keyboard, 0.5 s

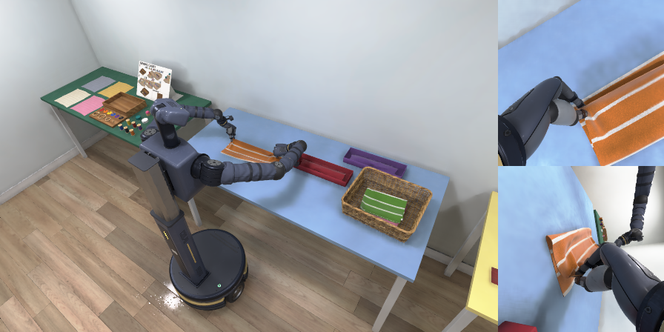R 51 1297 1446, -13 81 57, -99 -16 1, 0, tips 11 40 125, 17 51 126, 6 45 63, -11 43 56, -22 42 51. L -247 1298 1651, 1 91 -42, -56 -34 -75, 0, tips 13 -40 125, 17 -52 126, 7 -45 63, -10 -43 56, -22 -42 51. Base. Camera 1336, -7 69 72, 99 10 0

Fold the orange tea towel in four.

R> a1 f8 s2 j1 L> d1 f7 w3
